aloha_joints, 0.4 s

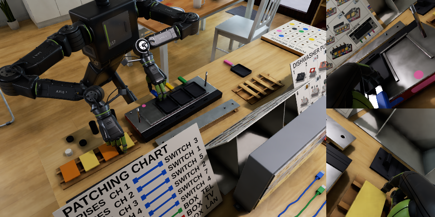R joints 93 77 -106 116 50 -60 68, 469 -375 25, 0 0 -100, 96 -28 0, 50, tips 15 2 125, 15 90 126, 6 45 63, -10 43 56, -22 42 51. L joints 85 9 -94 114 42 -89 94, 410 -87 55, 7 -3 -100, -97 23 -8, 72, tips 16 -4 124, 24 -91 125, 6 -91 125, -10 -43 56, -22 -41 51. Torso joints 405. Base. Camera 980 -653 767, -48 51 -71, 76 65 -5
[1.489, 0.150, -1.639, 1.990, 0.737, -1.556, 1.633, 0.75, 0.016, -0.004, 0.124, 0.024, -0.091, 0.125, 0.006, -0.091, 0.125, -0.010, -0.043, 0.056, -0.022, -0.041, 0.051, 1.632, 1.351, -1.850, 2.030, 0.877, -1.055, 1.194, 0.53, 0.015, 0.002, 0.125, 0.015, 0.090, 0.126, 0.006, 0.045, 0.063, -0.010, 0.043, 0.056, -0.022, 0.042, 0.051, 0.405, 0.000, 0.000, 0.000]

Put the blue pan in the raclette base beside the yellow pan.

[1.488, 0.148, -1.639, 1.988, 0.734, -1.556, 1.634, 0.93, 0.015, 0.005, 0.124, 0.024, -0.099, 0.125, 0.006, -0.099, 0.125, -0.010, -0.041, 0.059, -0.022, -0.040, 0.054, 1.632, 1.351, -1.850, 2.029, 0.877, -1.055, 1.193, 0.37, 0.016, 0.018, 0.125, 0.016, 0.074, 0.126, 0.006, 0.044, 0.063, -0.011, 0.043, 0.055, -0.021, 0.041, 0.052, 0.405, 0.000, 0.000, 0.000]
